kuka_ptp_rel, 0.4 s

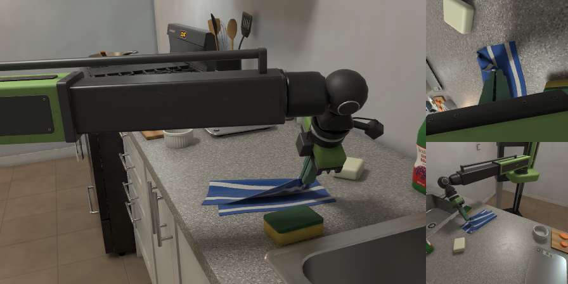R joints 63 302 35 -94 -6, 539 -653 57, 47 32 -82, -68 -46 -57, 2. Torso joints 677. Camera -285 -849 435, 84 42 -33, 43 -90 -5

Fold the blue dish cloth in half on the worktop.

PTP_REL {A1 -0.19, A2 18.7, A3 -0.65, A4 0.01, A5 0.11}
GRIP(4.7)
